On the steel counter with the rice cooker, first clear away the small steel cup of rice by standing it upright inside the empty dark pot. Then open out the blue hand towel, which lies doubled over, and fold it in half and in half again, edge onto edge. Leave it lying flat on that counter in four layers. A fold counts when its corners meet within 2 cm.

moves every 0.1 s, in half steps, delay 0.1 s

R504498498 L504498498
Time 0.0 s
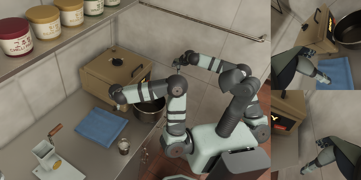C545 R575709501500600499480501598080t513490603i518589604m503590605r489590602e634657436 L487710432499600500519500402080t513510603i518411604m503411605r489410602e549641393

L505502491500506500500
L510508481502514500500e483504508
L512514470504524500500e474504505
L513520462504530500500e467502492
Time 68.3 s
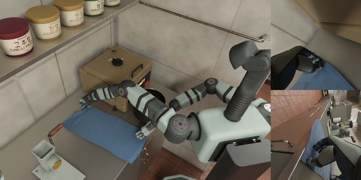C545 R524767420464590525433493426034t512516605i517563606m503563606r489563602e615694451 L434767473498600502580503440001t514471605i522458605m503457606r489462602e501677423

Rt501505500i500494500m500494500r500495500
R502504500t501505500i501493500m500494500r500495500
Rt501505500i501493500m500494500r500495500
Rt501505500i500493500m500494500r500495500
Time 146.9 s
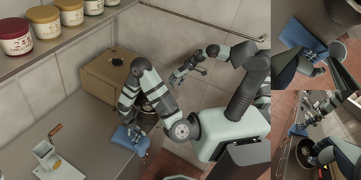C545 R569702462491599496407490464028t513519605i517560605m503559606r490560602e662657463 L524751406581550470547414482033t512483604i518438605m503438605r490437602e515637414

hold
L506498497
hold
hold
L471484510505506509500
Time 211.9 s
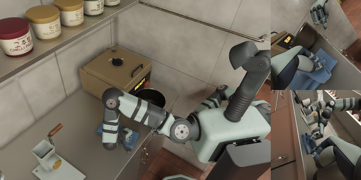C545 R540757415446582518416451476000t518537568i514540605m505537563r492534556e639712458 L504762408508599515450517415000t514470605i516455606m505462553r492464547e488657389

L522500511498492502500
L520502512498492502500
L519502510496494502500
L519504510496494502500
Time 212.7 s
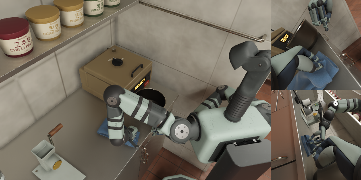C545 R540757415446582518416451476000t518537568i514540605m505537563r492534556e639712458 L511763413505599511457512411000t514471605i516455606m505462553r492464547e489656392

hold
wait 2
Rt500500502i500503501
Rt499498515i498515503
Rt498484532i498532503
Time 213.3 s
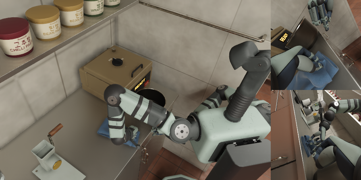C545 R540757414446582518416451476000t518537568i514540605m505537563r492534556e639712458 L511764413504599510458510410000t514471605i516455606m505462553r492464547e489656393

Rt496464534i498541499
Rt496456521i500535496
hold
Rt499483499
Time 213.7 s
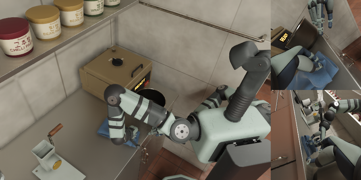C545 R540757414446582518416451476038t514508605i512580606m505537563r492534556e639712458 L511764413504599510458510410000t514471605i516455606m505462553r492464547e489656393

Rt500493498
hold
hold
Rt500499500
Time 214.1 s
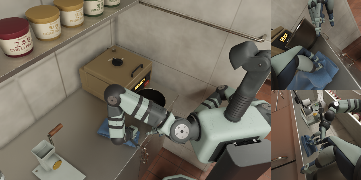C545 R540757415446582518416451476059t513491603i513589604m505537563r492534556e639712458 L511764413504599510458510410000t514471605i516455606m505462553r492464547e489656393

hold
hold
hold
R493496493503496510500t500506501i500493501 L498484502498500500500
R485492490506492519500t500510501i500489501 L493468505496504502500
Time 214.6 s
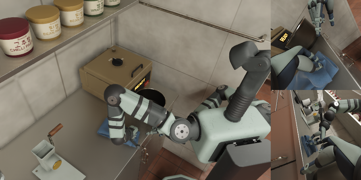C545 R540757414446582518417450476060t513490603i513589604m505537563r492534556e639713458 L511763413504599509458510410000t514471605i516455606m505462553r492464547e490654393

R478488489509490527500t500512501i500488501 L493464509494506503500
R472488487512490531500t500512500i500489500 L493464511494506503500
R466492486512488531500t500511500 L492462515494506503500
R460494487512486531500t500506500i500493500 L492462519492508503500
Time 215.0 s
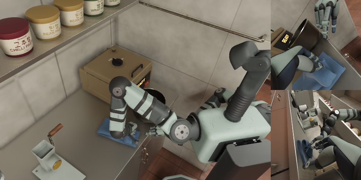C545 R534755413431570519428438467042t513502605i513576605m505537563r492534556e637716455 L509757415502600506455506411000t514471605i516455606m505462553r492464547e495647397

R454498490512486531500t500502500i500498500 L493462521493508505500
R453500492510486531500t500505500i500494500m500500499r500500499e471532465 L495466521495508505500
R461500493507488525500t499500500i500498500 L498478512496506502500
R471500494506492519500t500499500
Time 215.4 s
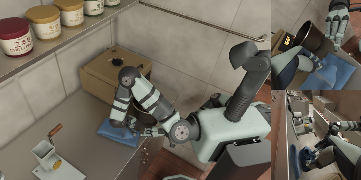C545 R524754411416551516448428455032t513508604i513569605m505537563r492534556e631722449 L507749419500600501450501414000t514471605i516456606m505462553r492464547e504638403

R485500494505496509500t500501500
R496498497502498504500r500500501
Rt500502500
hold
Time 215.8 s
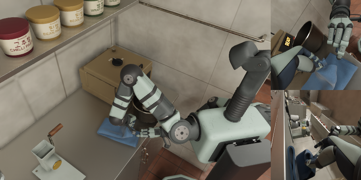C545 R520753410411543514456425450030t513510604i513568605m505537562r492534555e628724446 L507748420500600500449500414000t514471605i516456606m505462553r492464547e505637403

hold
hold
hold
R484506500
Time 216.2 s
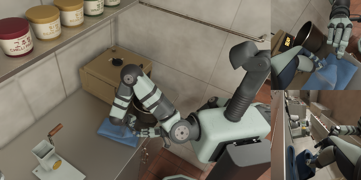C545 R520753410411543514456425450029t513510604i513568605m505537562r492534556e628724446 L507748420499600500449500414000t514471605i516456606m505462553r492464547e505638403

R468510502
R462508503
R466506504
R470502506
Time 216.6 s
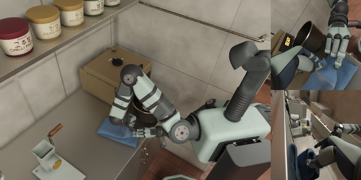C545 R512756411411543514456425450029t513510604i513568605m505537562r492534556e623725442 L507748420500600500449500414000t514471605i516456606m505462553r492464547e505638403

R476500505
R486498504
hold
hold
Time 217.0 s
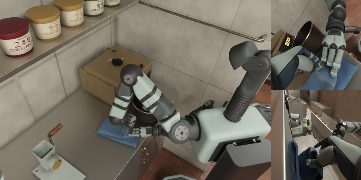C545 R508756412411543514456425451029t513510604i513568605m505537562r492534556e620725440 L507748420499600500449500414000t514471605i516456606m505462553r492464547e505638403

Rt500502500i500498500
Rt500505500i500495500
hold
Rt500505500i500496500
Rt500504500i500496500
Rt500504500i500496500
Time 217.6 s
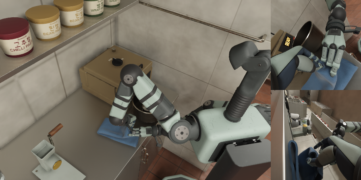C545 R508756412411543514456425450022t513516605i513563605m505537562r492534556e620725440 L507748420499600500449500414000t514471605i516456606m505462553r492464547e505638403

Rt500504500i500496500
Rt500504500i500497500
Rt500504500i500497500
Rt499504500i499497500
Rt499504500i499497500
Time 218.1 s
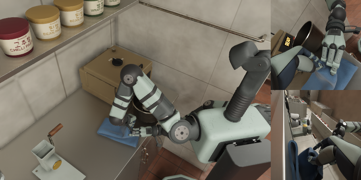C545 R508756412411543514456425450014t513521605i513558605m505537562r492534556e620725440 L507748420499600500449500414000t514471605i516456606m505462553r492464547e505638403

Rt500504500i500496500
Rt500504500i500496500
Rt500505500i500496500
Rt500505500i500496500
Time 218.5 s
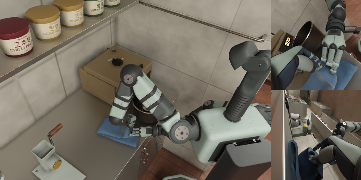C545 R508756412411543514456425450007t513526605i513554605m505537562r492534556e620725440 L507748420499600500449500414000t514471605i516456606m505462553r492464547e505638403

Rt500505500i500496500
Rt500505500i501496500
Rt500505500i501495500
Rt500505500i501495500
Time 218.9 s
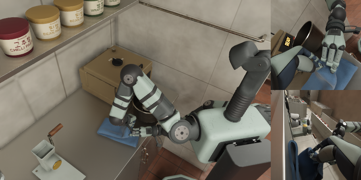C545 R508756412411543514456425450000t513531605i513550605m505537562r492534556e620725440 L507748420499600500449500414000t514471605i516456606m505462553r492464547e505638403

Rt500506500i500495500
Rt500507499i501494499
Rt500509499i501492499
Rt500507499i501494499
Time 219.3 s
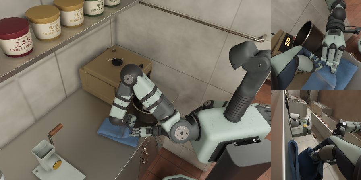C545 R508756412411543514456425450000t513533606i513549607m505537562r492534556e620725440 L507748420499600500449500414000t514471605i516456606m505462553r492464547e505638403

Rt500511497i501489497r500500499
Rt502519494i503482494m500500497r500500497
Rt502522492i504478492
hold
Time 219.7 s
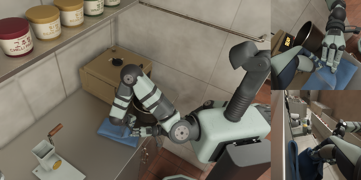C545 R508756412411543514456425450000t513534606i515548607m505537560r492534554e620725440 L507748420499600500449500414000t514471605i516456606m505462553r492464547e505638403

Rt501522492m500500497r500500498
Rr500500498
Rm500500497r500500498
Rr500500498
Rm500500498r500500498
Rm500500498r500500498
Rm500500498r500501498 L504500500
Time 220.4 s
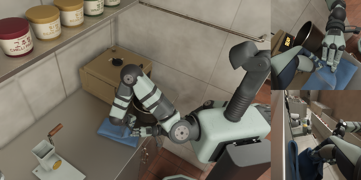C545 R508756412411543514456425450000t512534606i513546606m505537555r492534549e620725440 L507748420499600500449500414000t514471605i516456606m505462553r492464547e505638403

R506498501m500500498r500501498 L506502503509500495500
R509498505500502498500m500501498 L509506509519502490500
R507498505r500501499 L509508511523504487500
R507496505r500501499 L511508511523504487500
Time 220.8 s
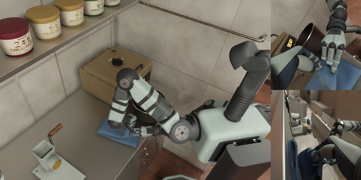C545 R509756413411544515455426451000t512534606i513546606m505538553r492535548e621725440 L508749422505599509448510415000t514471605i516455606m505462553r492464547e501640400

R509496505500500498500 L512508513523504487500
R509496507 L514508512520504485500
R509498507500502498500 L514508512522502485500
R509498505 L511508511523502487500
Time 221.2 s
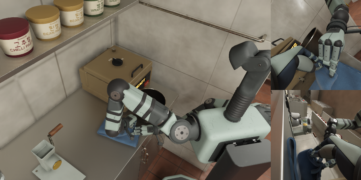C545 R510755415412545515454426451000t512534606i513547606m505538553r492536547e622724442 L511751425516596524448528420000t514470605i516455606m505462553r492464547e493649393

R510504499 L513514506515502492500
R513508492 L514520502508500497500
R515510490 L516522502506500497500
R513510490 L514520502
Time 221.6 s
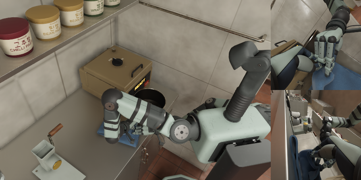C545 R513757416413546516452426452000t512533606i513546606m505538552r492536547e624724443 L514756426521592533449539423000t514471605i516456606m505462553r492464547e487659387

R509506489 L508512501504500500500
L504504501502500500500i501517493
hold
hold
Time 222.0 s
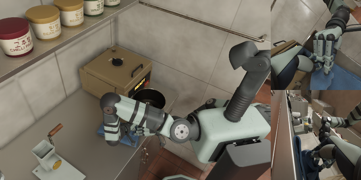C545 R514759416413546516452427452000t512532606i514545606m505538552r492536547e624725443 L514757426522592534449540424000t514471605i515456606m505462553r492464547e486661386

hold
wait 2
R503500490 L504504498498500502500
R502504488 L505510493496500502500
R504506487e501512490 L505512489495500505500
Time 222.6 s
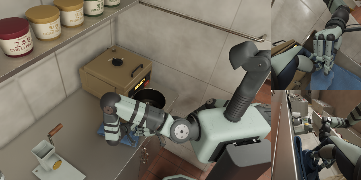C545 R514759415413546516452426452000t512532606i514545606m505538552r492536547e624725443 L514758426521592533449539423000t514472605i515457606m505462553r492464547e486661387

R504506487e503512490 L505512489495500505500
R502504488 L503512490495500505500
R500502486 L502510488495500505500
R500502486 L502506488493500505500
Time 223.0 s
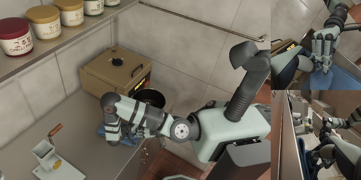C545 R514761413412546516453426452000t512532606i514545606m505538552r492536547e625727441 L515761423519594529448534422000t514472605i515457606m505462553r492464547e486662387

R502502488 L503506490493500505500
R502502488 L503508490493500505500
R502502488502500500500 L503508490495502505500
L501504492496502502500
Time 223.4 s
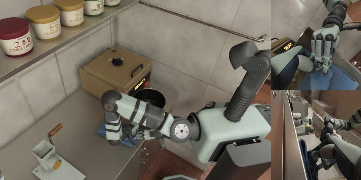C545 R514762411412546516453426452000t512532606i514545606m505538552r492536547e624728440 L514763421515596524447529420000t514472605i515457605m505462553r492464547e486661389

hold
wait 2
Lt500483494i501513494m500500501
Lt500491497i500503498m500501504r500501503
Lt498501499i497491500m500502507r500501504
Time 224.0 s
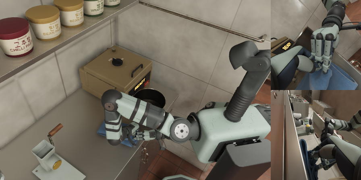C545 R514762411413546516453427451000t512532606i514545606m505538552r492536547e624728440 L514763420515596523446527420000t514472605i516457606m505462553r492464547e487660390

Lt497506499i495488499m500500505r500503506
Li496489499m500500505r500502506
Lt499506499m500500504
Lt498504500i499497500
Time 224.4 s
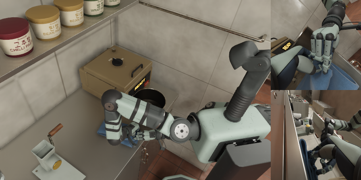C545 R514762411413546516453427451000t512533606i514545606m505538552r492536547e624728440 L514763421515596523446527420008t513476604i513446605m505463559r492467553e487660390

Lr500499501
Li500501500
Lt499502500
hold
Lt500501500
R502498498
R501498496498498498500 L502492500498498502500t500501501
